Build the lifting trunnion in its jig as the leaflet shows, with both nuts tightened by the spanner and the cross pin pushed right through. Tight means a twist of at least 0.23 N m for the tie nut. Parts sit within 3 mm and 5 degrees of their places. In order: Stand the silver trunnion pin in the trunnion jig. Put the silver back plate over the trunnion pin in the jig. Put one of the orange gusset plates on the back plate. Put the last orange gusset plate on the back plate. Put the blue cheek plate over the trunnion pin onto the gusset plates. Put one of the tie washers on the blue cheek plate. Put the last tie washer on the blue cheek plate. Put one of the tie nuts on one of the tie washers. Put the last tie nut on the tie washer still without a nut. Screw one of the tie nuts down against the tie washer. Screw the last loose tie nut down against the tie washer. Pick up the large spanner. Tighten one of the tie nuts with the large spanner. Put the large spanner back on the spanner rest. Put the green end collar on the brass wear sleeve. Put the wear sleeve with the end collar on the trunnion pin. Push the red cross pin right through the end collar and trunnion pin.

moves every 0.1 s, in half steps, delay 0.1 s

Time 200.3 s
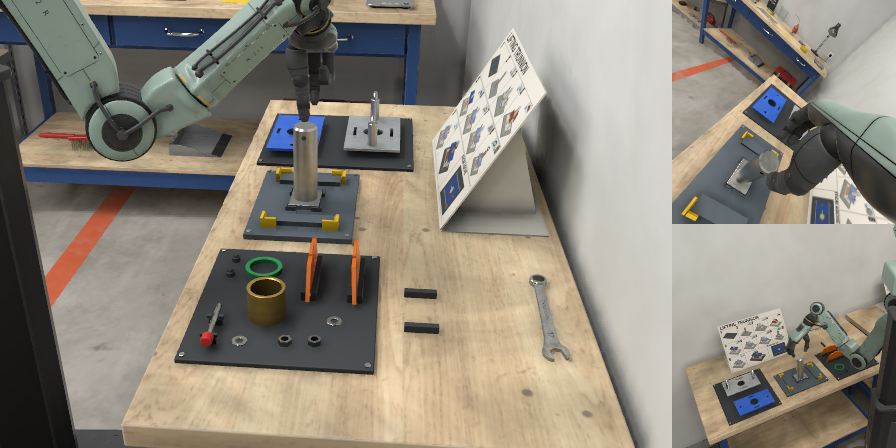C528 R488614572503600503504496600060t519517648i531596650m508596650r487548579e420604520

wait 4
B500500495
B500500487
R500500500 B500500478
R501500498 B500500471
B500500463
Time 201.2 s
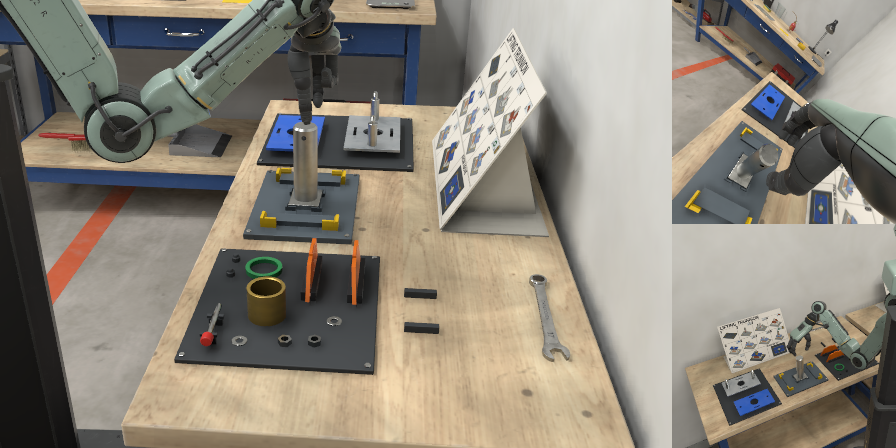C528 R490614567503600503509497600060t519517648i531596650m508596650r487548579e420604517

R501500498 B500500456
B500500451
R500500497 B500500446
B500500441
B500500438
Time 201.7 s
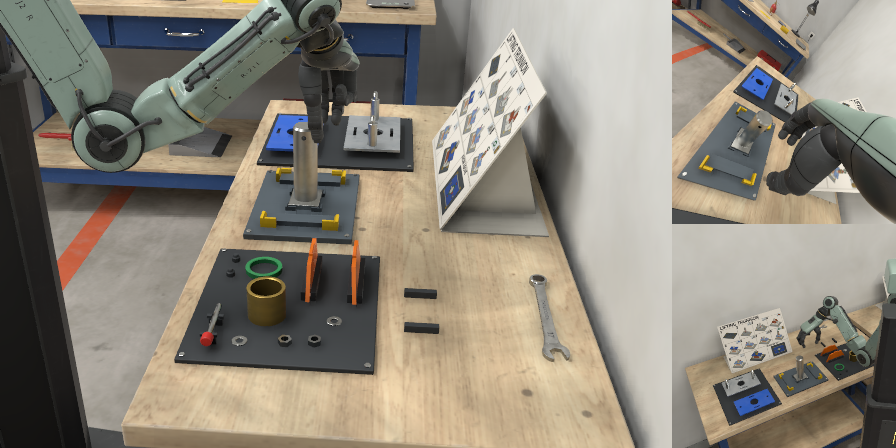C528 R497614543503600503527496596060t519517648i531596650m508596650r487548579e419604506

B500500436
B500500434
B500500434
B500500436
B500500438
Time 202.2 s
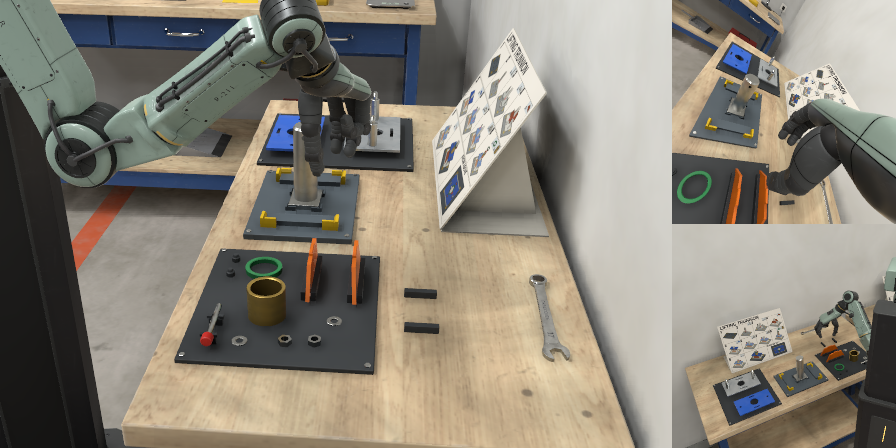C528 R499614510504600502550496586060t519517648i531596650m508596650r487548579e414604494

B500500441
B500500445
B500500450
B500500456
B500500463
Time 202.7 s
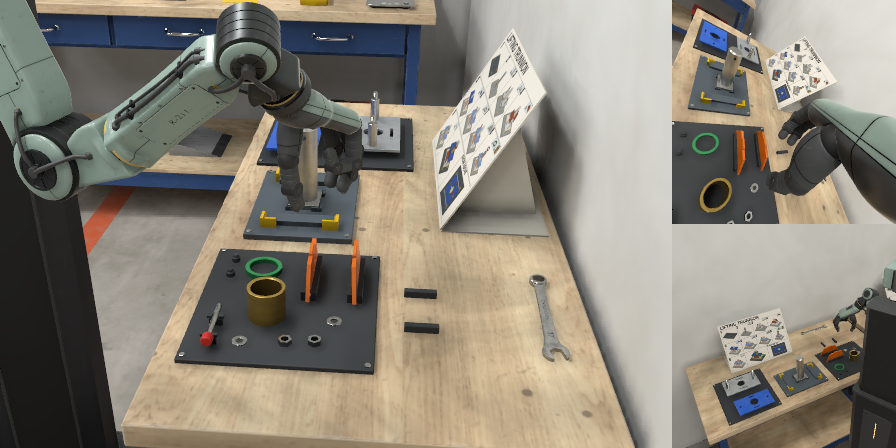C528 R494614482504600501567496574060t519517648i531596650m508596650r487548579e408604485

B500500471
R500500503 B500500479
B500500487
B499500494
R502500501 B495500499
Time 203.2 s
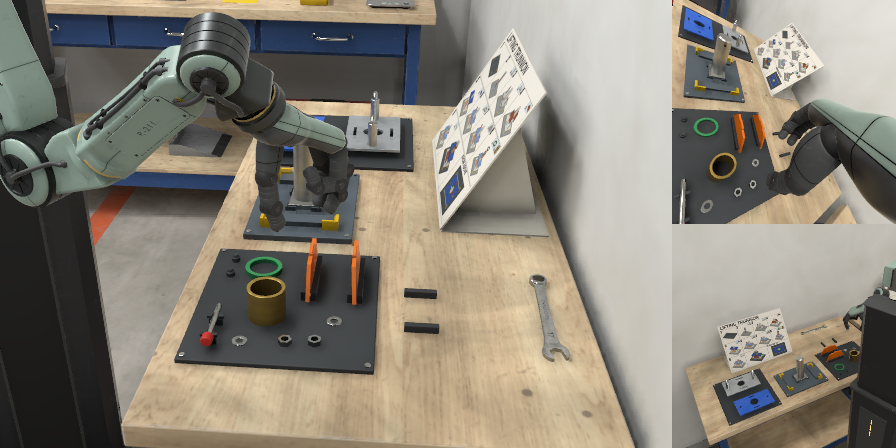C528 R490614471504600501574496568060t519517648i531596650m508596650r487548579e405604482

B487500501
B477500501
B467500501
B459500501
B453500501
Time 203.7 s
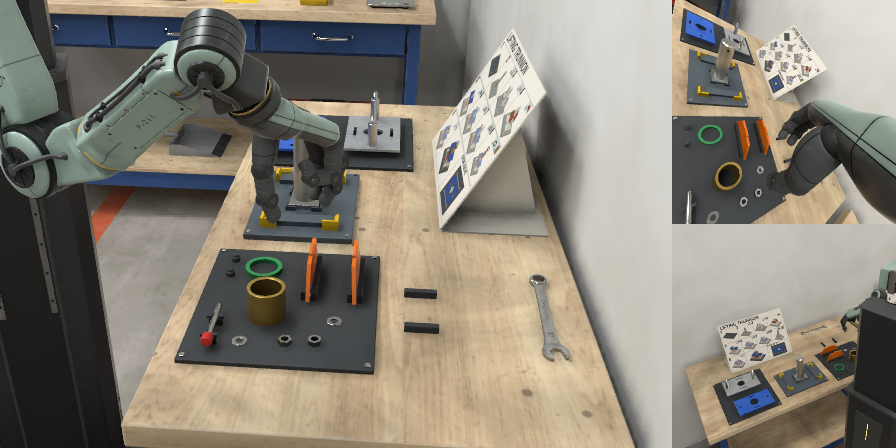C528 R487614483504600501573496568060t519517648i531596650m508596650r487548579e402604496

B448500500
B444500500
B441500501
B441500501
B442500500
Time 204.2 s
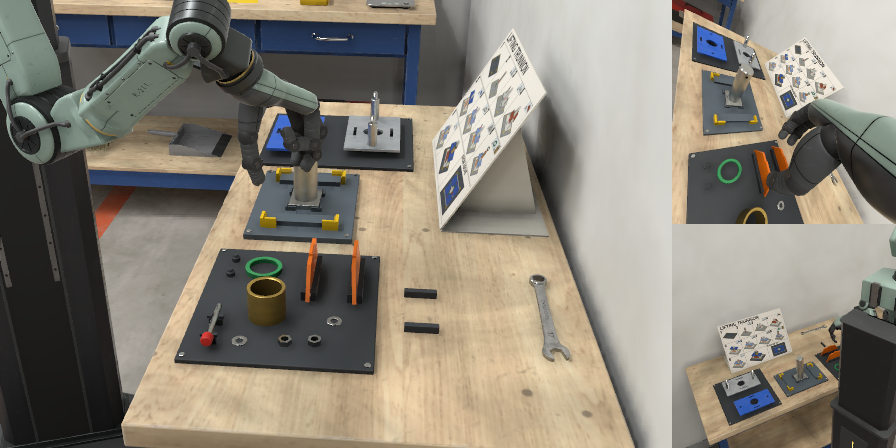C528 R479614512504600501573496568060t519517648i531596650m508596650r487548579e393604526

B444500500
B449500501
B455500501
B463500500
B471500500
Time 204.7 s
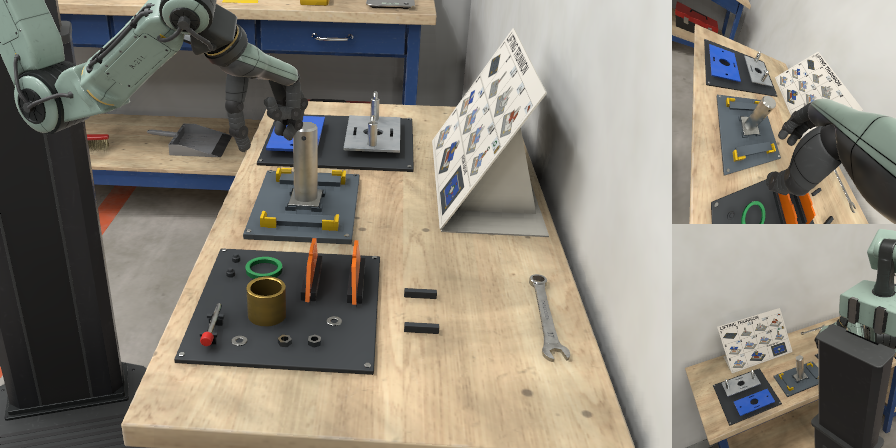C528 R471614540504600500573497568060t519517648i531596650m508596650r487548579e386604552

B480500500
B489500500
B497500502
B500500508
B500500517
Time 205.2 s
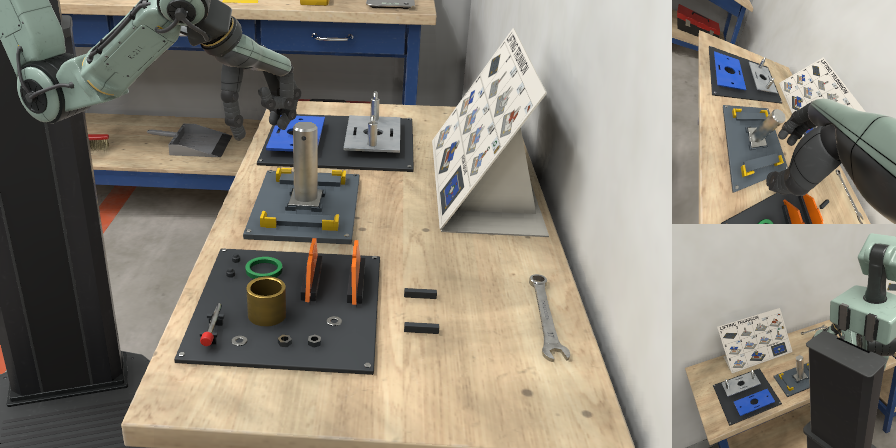C528 R469614547504600500573496568060t519517648i531596650m508596650r487548579e385604557

B500500525
R501498506 B500500533
B500500540
B500500547
R500500500500498500500 B500500553
